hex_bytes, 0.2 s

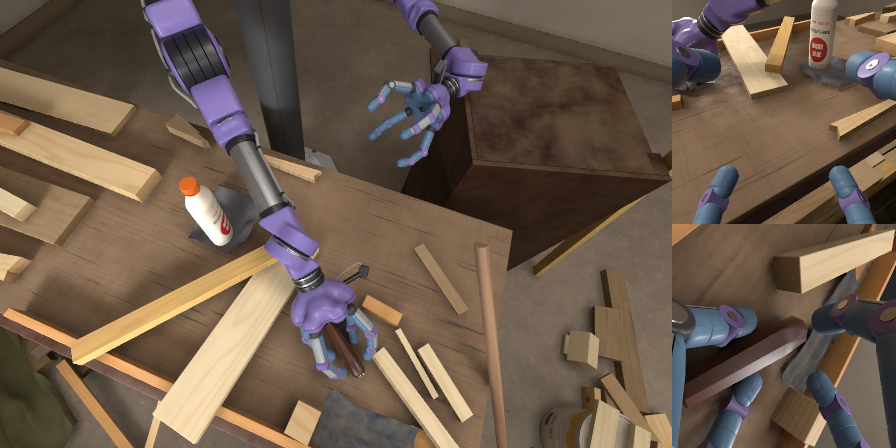R 44 720 36, 42 62 -67, -36 -56 -75, 68, tips 0 -44 179, 44 0 179, 0 44 179, -43 0 178. L 146 598 526, -77 15 -62, -54 -66 52, 136, tips 0 77 179, 78 0 178, 0 -78 179, -78 0 179. Camera 1500, 3 90 43, 100 -3 0

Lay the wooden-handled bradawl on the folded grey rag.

7F87F0803800800800C1E80088E7FD76B80080780076E7FE8928007FE8008008008008008004E2800800800800800800800800800800800800
